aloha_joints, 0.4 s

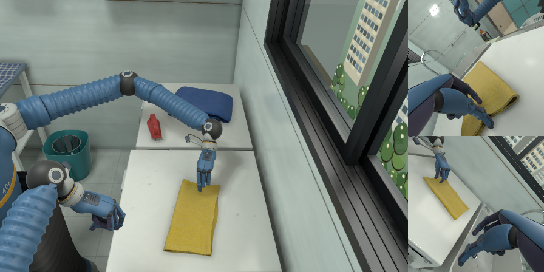R joints 109 63 -67 137 -100 98 -109, 523 -240 211, 0 0 -100, 100 0 0, 31, tips 16 8 144, 15 74 142, 6 34 79, -9 31 70. L joints 103 37 -96 81 141 -62 -71, 814 80 22, -4 -25 -97, 18 95 -25, 22, tips 16 -10 144, 15 -59 142, 6 -35 79, -9 -31 70. Torso joints 226. Camera 749 -802 996, 6 78 -63, 100 -4 4
[1.796, 0.644, -1.679, 1.415, 2.467, -1.082, -1.240, 0.19, 0.016, -0.010, 0.144, 0.015, -0.059, 0.142, 0.006, -0.035, 0.079, -0.009, -0.031, 0.070, 1.895, 1.094, -1.165, 2.394, -1.741, 1.707, -1.898, 0.27, 0.016, 0.008, 0.144, 0.015, 0.074, 0.142, 0.006, 0.034, 0.079, -0.009, 0.031, 0.070, 0.226]

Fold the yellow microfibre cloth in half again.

[1.740, 0.650, -1.623, 1.411, 2.492, -1.077, -1.262, 0.04, 0.015, -0.015, 0.144, 0.015, -0.051, 0.142, 0.007, -0.035, 0.080, -0.009, -0.031, 0.070, 1.896, 1.093, -1.164, 2.392, -1.741, 1.707, -1.899, 0.26, 0.014, 0.008, 0.143, 0.015, 0.074, 0.142, 0.006, 0.034, 0.080, -0.009, 0.032, 0.071, 0.225]
